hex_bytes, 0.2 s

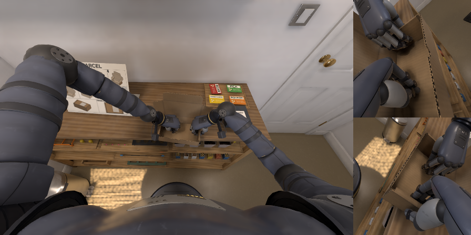R 121 613 310, 12 99 -1, -98 12 14, 4, tips 15 39 122, 19 57 124, 4 58 123, -12 58 120, -28 58 109. L -21 631 336, -1 100 9, -99 0 -17, 0, tips 13 -49 121, 21 -46 124, 5 -52 125, -13 -51 122, -28 -53 109. Base. Head 0 56. Camera 1467, 0 83 56, 100 0 0

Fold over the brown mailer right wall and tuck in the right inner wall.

7FA7FC8157D18147FAFF88088227E880A7F47F18008008007FE7EB7FD800800800800800800800800800FFF800800800800800800800800800800800800800800800800800800800800
